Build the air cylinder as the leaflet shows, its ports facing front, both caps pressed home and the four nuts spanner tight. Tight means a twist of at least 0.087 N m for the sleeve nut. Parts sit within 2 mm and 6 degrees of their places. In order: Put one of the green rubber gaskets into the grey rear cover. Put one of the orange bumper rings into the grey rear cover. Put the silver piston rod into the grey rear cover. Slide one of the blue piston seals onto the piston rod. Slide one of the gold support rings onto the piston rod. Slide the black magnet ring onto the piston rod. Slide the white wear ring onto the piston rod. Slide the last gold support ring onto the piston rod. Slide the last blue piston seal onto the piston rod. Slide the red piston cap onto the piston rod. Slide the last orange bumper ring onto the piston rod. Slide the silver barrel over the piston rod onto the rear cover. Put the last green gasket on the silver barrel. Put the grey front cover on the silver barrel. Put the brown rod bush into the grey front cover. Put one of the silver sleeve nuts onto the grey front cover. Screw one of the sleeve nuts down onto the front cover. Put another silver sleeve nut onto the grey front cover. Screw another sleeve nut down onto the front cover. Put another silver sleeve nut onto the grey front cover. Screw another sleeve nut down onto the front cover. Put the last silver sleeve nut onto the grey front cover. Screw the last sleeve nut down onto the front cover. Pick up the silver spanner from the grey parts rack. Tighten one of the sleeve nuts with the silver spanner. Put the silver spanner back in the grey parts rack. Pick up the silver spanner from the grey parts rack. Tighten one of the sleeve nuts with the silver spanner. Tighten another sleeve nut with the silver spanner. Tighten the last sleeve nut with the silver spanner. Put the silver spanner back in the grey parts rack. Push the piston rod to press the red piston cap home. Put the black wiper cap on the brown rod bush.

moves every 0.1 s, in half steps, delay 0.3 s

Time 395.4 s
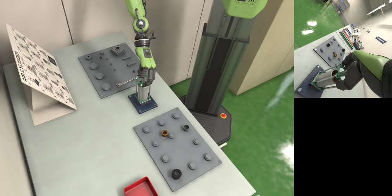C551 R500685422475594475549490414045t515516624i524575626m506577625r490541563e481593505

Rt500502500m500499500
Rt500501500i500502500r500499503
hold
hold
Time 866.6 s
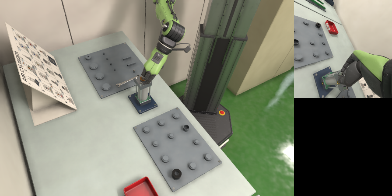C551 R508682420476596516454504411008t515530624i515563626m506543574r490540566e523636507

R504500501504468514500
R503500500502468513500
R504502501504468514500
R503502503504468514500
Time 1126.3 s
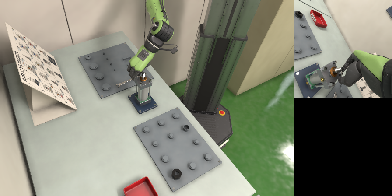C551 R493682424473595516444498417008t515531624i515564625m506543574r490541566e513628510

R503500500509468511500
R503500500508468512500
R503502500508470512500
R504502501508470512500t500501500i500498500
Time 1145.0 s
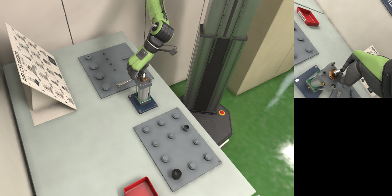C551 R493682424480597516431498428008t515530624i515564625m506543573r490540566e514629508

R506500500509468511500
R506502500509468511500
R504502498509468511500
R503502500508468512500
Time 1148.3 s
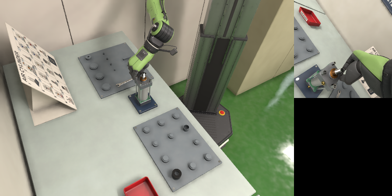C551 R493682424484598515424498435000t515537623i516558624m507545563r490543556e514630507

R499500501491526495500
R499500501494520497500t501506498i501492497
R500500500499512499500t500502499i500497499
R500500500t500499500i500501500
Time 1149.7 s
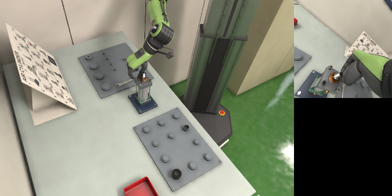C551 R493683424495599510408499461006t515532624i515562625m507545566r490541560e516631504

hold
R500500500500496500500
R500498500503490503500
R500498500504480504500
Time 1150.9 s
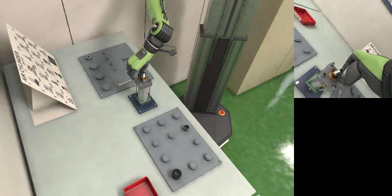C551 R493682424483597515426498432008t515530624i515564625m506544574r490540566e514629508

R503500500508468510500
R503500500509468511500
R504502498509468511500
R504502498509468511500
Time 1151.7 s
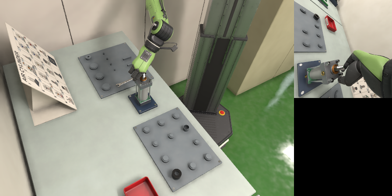C551 R493682424461591515465501406008t515530624i515564625m506544574r490540566e512626513

R504502501506478508500t501507498i501494498m500500499r500500498
R503502500503486505500t500502500i500498500m500499500r500500499
Rt500505499i500495499m500500499r500500499
R500502500501498501500t500508498i501492498m500500497r500500497
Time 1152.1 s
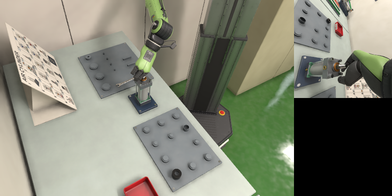C551 R493682424451586511486504401007t515531624i515562625m506544574r490540566e511625515

Rt500498501i500502501m500500501r500500501
R500500500500500500500t500499500i500501500
Rt501504499i501496499m501500500r500500501
Rt501511497i502489497m500500497r500500497
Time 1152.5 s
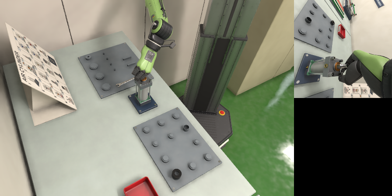C551 R493682424449585510490505401000t515536623i516558624m506544572r490540564e512625515

Rt501511497i502489497
R501500501499502499500t501511497m500500497r500500497
R500500500498510496500i501490496m500500497r500500497
R499498499495518493500m500500497
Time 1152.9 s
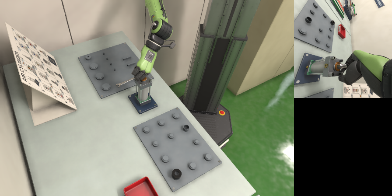C551 R493682424449585510490505401000t515536624i517557625m506543572r490540564e511624515

R499498499494526489500i501489496m500500497r500501497
R499498499492530488500
R499498499492530488500m500500497r500501497
R497498500491530489500
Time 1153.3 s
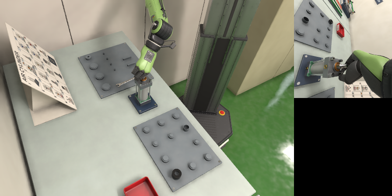C551 R493682424453587512482503402000t515537624i516557625m506543568r490540560e512625514

R497498500491532489500m500500497r500501498
R497498500491532489500
R497500500491532489500
R497500500491532489500m500501499r500501499
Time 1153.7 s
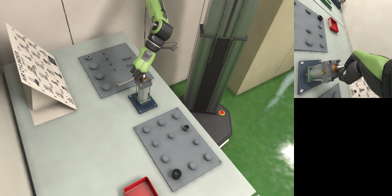C551 R493682424464592516460500408000t515537624i516557625m506544565r490542557e513627512

R497498500491532489500
R497500500491532492500
R497500503491532492500
R497500503491532492500
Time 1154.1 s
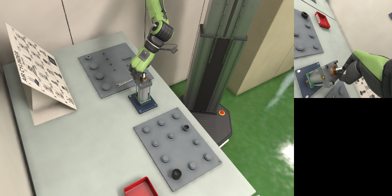C551 R493682424475596516440498420000t515537624i516557625m506544563r490543556e513628509

R497500503491534492500
R499500501491534492500
R499500501491532492500
R499500501491530495500
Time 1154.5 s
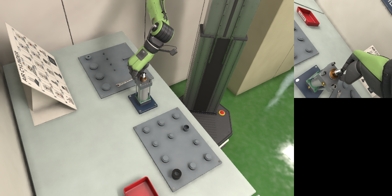C551 R493682424484598515425498434000t515537624i516557625m506545563r490543555e514629508

R499500501493524496500
R500500503496516496500t501505498i501494498
R500500503499508499500t500501500i500499500
Rt500499500i500501500
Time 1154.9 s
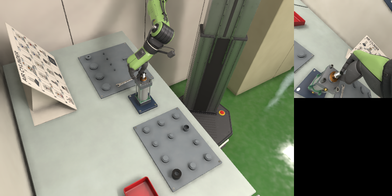C551 R493683424493599510410499456000t515537624i516557625m506545563r490543555e515631505

Rt500497500i500502500
R500500500t500496500i500503500
hold
Rt500497500m500500502r500499502
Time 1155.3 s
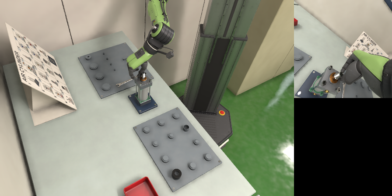C551 R493683424495599509408499461001t515536624i516559625m506545563r490543555e516631505

Ri499501500m500499505r500498504
Rt500498501m500500506r500499505
Rm500500506r500499505
Rm499500506r500499505
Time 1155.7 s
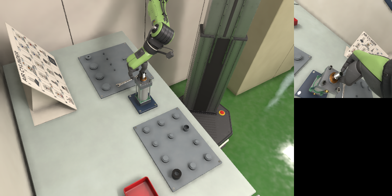C551 R493683424495599509408499461006t514532624i516562625m507544564r490543556e516631504

Rt501499500r500499504
Ri499500500r500499503
Rm500500501
Rm500500501r500500501
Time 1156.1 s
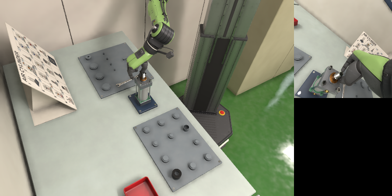C551 R493682424495599509408499460008t514531625i515563626m507544572r490541563e516631504

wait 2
R500500500501492501500
R500498500504484504500
R500498500506476505500
R500498497507470507500
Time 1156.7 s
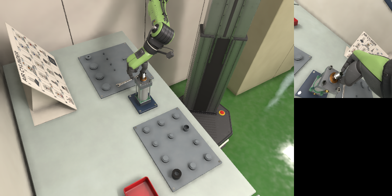C551 R493682424495599509408499460008t514530624i515563626m507544574r490540566e516631505

R501500499509468508500
R503500500510466509500
R504500498509468508500
R504500498509468508500
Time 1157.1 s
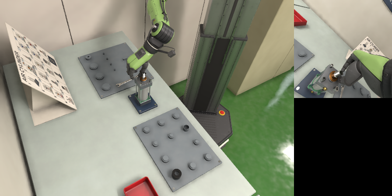C551 R493682424488598513417498444008t515530624i515563626m506544574r490540566e514630507

R503502500510468509500
R503500500509468511500
R503500500509468511500
R503502500509468511500
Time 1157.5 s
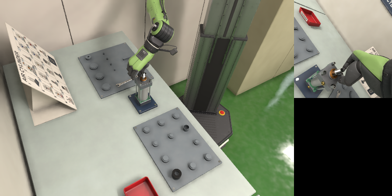C551 R493682424479596516433498426008t515530624i515563626m506544574r490540566e514628509

R506502500509468511500
R506500500509468511500
R504500501508468512500
R504502501508470512500
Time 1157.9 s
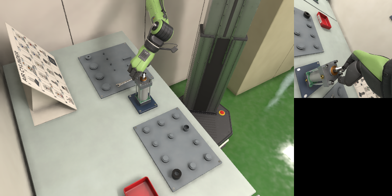C551 R493682424468593517452499412008t515530624i515563626m506544574r490540566e513627511

R503502500508470512500
R503502500508470512500i500499500
R504502501506474511500t500505499i501494499
R504502501505482507500t500502500i500498500
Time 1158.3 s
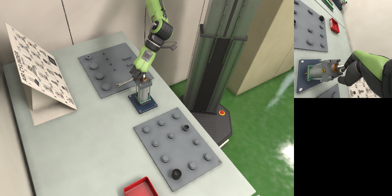C551 R493682424457589514474502404008t515530624i515563626m506544574r490540566e512625514

R501502501502490504500t500504499i500496499
Rt500499500i500502500
hold
Rt500502501i500497501
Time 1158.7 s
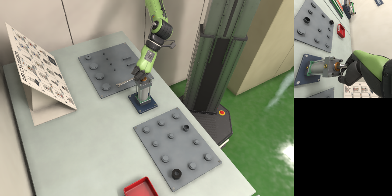C551 R493682424449585510490505401004t515533624i516560625m506544574r490540566e511624515

Ri500497501
Rt500504500i500496500
Rt500503499i501495498
R500500500500502500500t500502500i501498499
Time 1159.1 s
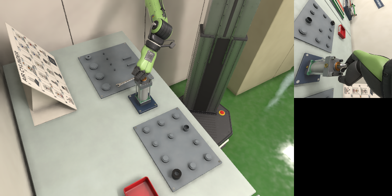C551 R493682424449585509491505401003t515534624i516559626m506544574r490540566e511624515

R500500500500508497500t500502500
R500498500497514495500t500503499i500495499
R499498499492522490500t501507497i501491497m500500498r500500498
R499498499492528488500t501509497i502488496m500500497r500500497
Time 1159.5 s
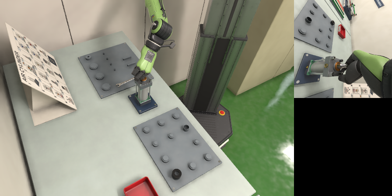C551 R493683424450586510488505401001t515535625i516559626m506544574r490540566e511625515

R499498499492532488500t501508498i502490497m500500497r500500497
R499498499492532488500t501510497i502488496m500500497r500500497
R499498499491532489500t502511497m500500497r500500497
R497498500491532489500t502509497i501489496m500500497
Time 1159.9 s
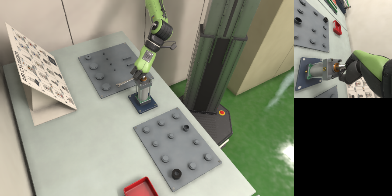C551 R493683424459590514470502405000t515536624i516557626m506544571r490540563e512626513

R499498501491532489500t502508498i501491497m500500497r500501497
R499498501491532489500t501507498i501492498m500500497
R499498501491532489500t501506498i501493498m500500497r500501498
R497500500491532492500t500501499i500497499r500501499
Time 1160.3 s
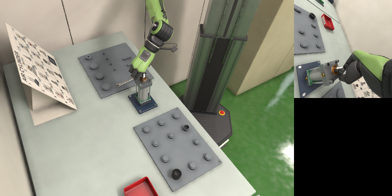C551 R493683424470594516449499414000t515537624i516557626m506544568r490541559e513627511

R496500502491532492500m500500501r500500501
R497498503491532492500t501501500m500500502r500500502
R499498501491532492500m500500502
R499498501491532492500t501502500
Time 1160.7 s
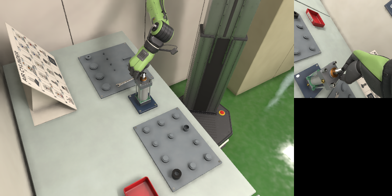C551 R493683424481597516430498428000t515538623i516555625m507544565r490542558e514629508

R497500503491532492500
R497500503493532493500m500500501r500500501
R499500501494528495500
R499500501496520496500t500501500i500498500
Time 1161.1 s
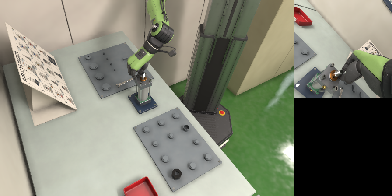C551 R493682424490599512415498447000t515538624i516555625m507544567r490542559e515630506

R499500501496510499500t499500500i500499500
Rt500499500i500502500
Rt500498500i500503500
Rt500496500i499504500
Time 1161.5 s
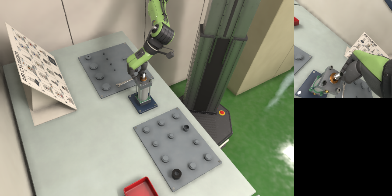C551 R493682424495599509408499460000t515538624i516555626m507544568r490542560e516631504

Rt500494500i499505500m500500501
Ri499505499m500499503r500499503
Ri500503500m500499504r500499504
Rt500498500m499499504r500499504
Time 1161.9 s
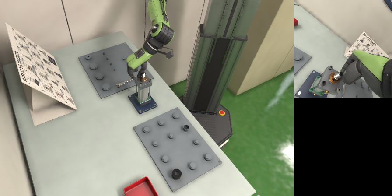C551 R493683424495599509408499460003t515534624i516560626m507544569r490542560e516631505

hold
R500500500i499500500r500500502
Rt500499501r500500501
hold
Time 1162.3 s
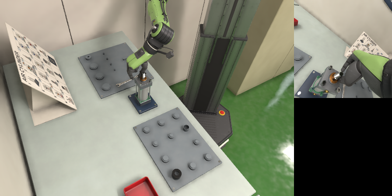C551 R493683424495599509408499460007t515531624i516563626m506543573r490540565e516631505

hold
hold
hold
R500500500503494503500
R500500500504486504500
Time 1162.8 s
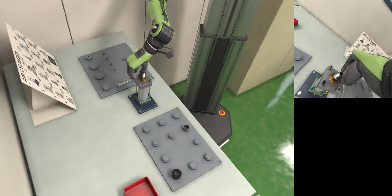C551 R493682424495599509408499460008t514530625i515563626m506543574r490541566e516631505

R500498500507476507500
R500500500509470508500
R501500499509466508500
R504500498509466508500m500500501
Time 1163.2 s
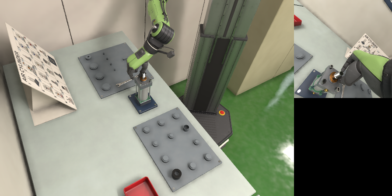C551 R493682424492599512413498451008t515530625i515563626m506543574r490541566e515631506

R504500498509468508500
R501500499509468508500
R501500499510468509500
R503500500509468511500
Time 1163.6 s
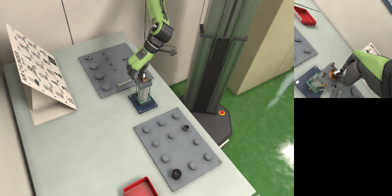C551 R493682424483597515427498432008t515530625i515563626m506543574r490541566e514629508

R503500500508468510500
R504502501508468510500
R506502500509468511500
R504500498509468511500
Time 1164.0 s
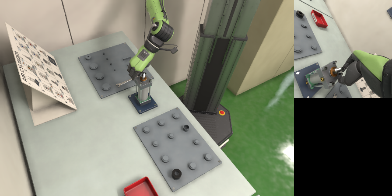C551 R493682424472595516445498417008t515530625i515563626m506543575r490541566e513627510

R504500498509468511500
R504502501508470512500
R503502503508470512500
R503502503508470512500t500503499i500498499
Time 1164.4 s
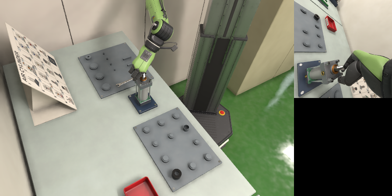C551 R493682424461591515466501406008t515530625i515563626m506543575r490541566e512626513

R504502501506476511500t500502500i500498500
R503502500506482508500
R503502500503490505500
hold
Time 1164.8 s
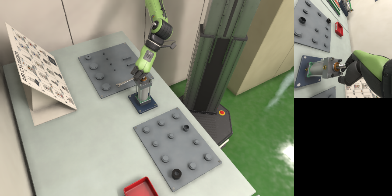C551 R493682424451586511486504401006t515532624i515562625m506543575r490541566e511625515

R500500500
Rt500505500i501495500
Rt501505499i501495499m500500499
Rt500504500i500496500
Rt500504499i500496499
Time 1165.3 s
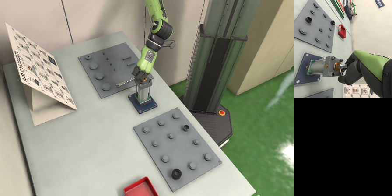C551 R493682424449585510490505401005t515532625i515561626m506543575r490541566e511625515

Rt500509497i501491497m500500498r500500498
Rt501512496i502488496m500500497r500500497
Rt501509497i502491497m500500497r500500497
R503498500497506497500m500500497r500500497
R501498499495514493500t501507497i501492497m500500497r500500497
R501498499494524489500t501506498i501493497m500500497r500500497
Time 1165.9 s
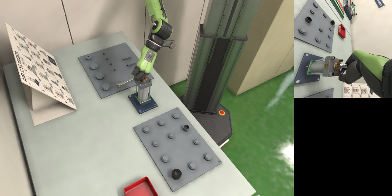C551 R493682424449585510490505401000t515536624i516558626m506543572r490541563e511625515

R500498500492528488500t501508498i501492497m500500497r500501497
R499498499492530488500t502510497i502490497m500500497r500501497
R499498499492532488500t503512496i502488496m500500497
R499498499491532489500m500500497r500501498
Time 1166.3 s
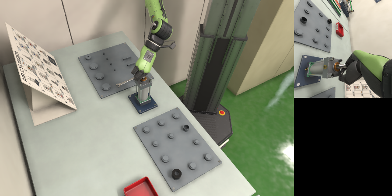C551 R493683424455588512478503402000t514536624i516558625m506543568r490541560e512625514

R499498499491532489500m500501498
R499498499491532489500r500501499
R500498500491532489500m500501499
R499498501491532489500
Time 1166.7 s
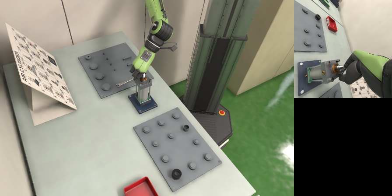C551 R493683424466593516457500410000t514536624i516557625m506544564r490542557e513627511

R499498501492532490500
R499498501491532492500
R499498501491532492500
R499498501491532492500
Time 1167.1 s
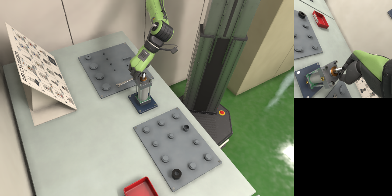C551 R493683424477596516437498422000t514537624i516557625m506545563r490543556e514629509

R499498501491534492500
R499498501491534492500
R499498501490532493500
R499498501493526496500
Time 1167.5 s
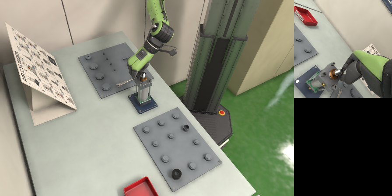C551 R493683424487598514421498439000t514537624i516557625m506545563r490543556e515630507

R500498500496520496500t503508498i501491497
R501498501497512497500t501503499i500497499
Rt500499500i500501500
R501500501t500498500i500502500
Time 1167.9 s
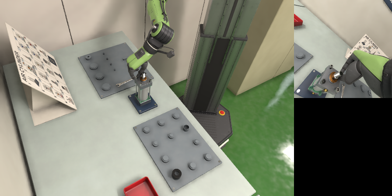C551 R493682424494599510410499457000t514537624i516557625m506545563r490543556e515631505

Rt500497500i500503500
Rt500496500i500503500
Rt500497500
Ri499502500m500500502r500499503
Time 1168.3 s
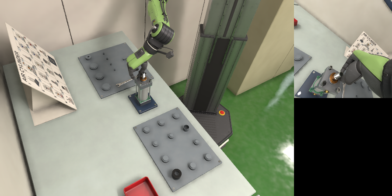C551 R493682424495599509408499461002t514535624i516560625m506545563r490543556e516631504

Rt501498500m500500504r500499505
Rm500499504r500499505
Rm500499507r500499505
Rm500499507r500499505
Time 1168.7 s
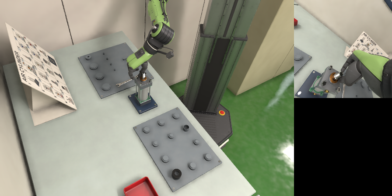C551 R493683424495599509408499461007t514532624i516563626m506545564r490542558e516631504

hold
Rm499500503
hold
R500498500501498501500t500499501m500500501
